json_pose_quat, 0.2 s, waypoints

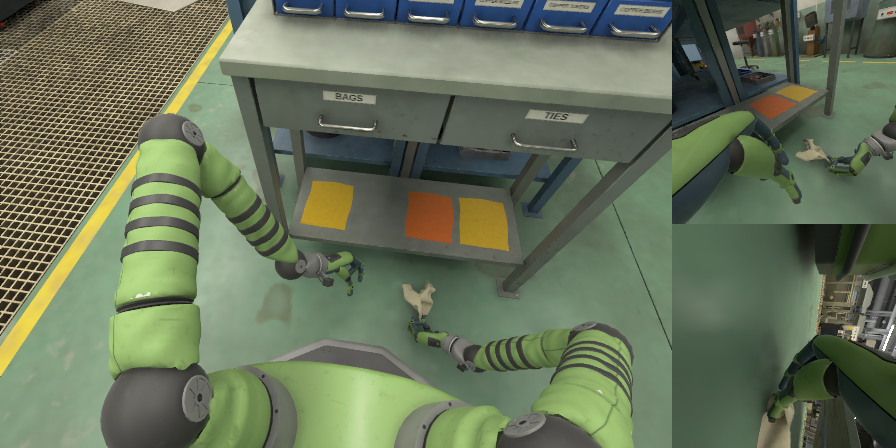R 490 -228 20, 82 16 -55, -24 97 -7, 12, tips 17 22 147, 15 63 144, 6 34 81. L 459 20 296, -14 -40 -90, -86 50 -9, 19, tips 16 -17 147, 15 -66 144, 6 -36 77. Camera 44 10 1206, 56 9 -82, 15 -99 0
{"right": {"position": [0.490, -0.228, 0.020], "rotation": [0.471, -0.123, 0.873, 0.027], "gripper": 0.012, "thumb": [0.017, 0.022, 0.147], "index": [0.015, 0.063, 0.144], "middle": [0.006, 0.034, 0.081]}, "left": {"position": [0.459, 0.020, 0.296], "rotation": [0.164, 0.480, -0.850, 0.145], "gripper": 0.019, "thumb": [0.016, -0.017, 0.147], "index": [0.015, -0.066, 0.144], "middle": [0.006, -0.036, 0.077]}}

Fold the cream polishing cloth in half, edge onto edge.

{"right": {"gripper": 0.006, "thumb": [0.015, 0.026, 0.147], "index": [0.015, 0.058, 0.144], "middle": [0.007, 0.033, 0.081]}, "left": {"thumb": [0.015, -0.017, 0.146], "index": [0.015, -0.065, 0.143], "middle": [0.006, -0.036, 0.078]}}
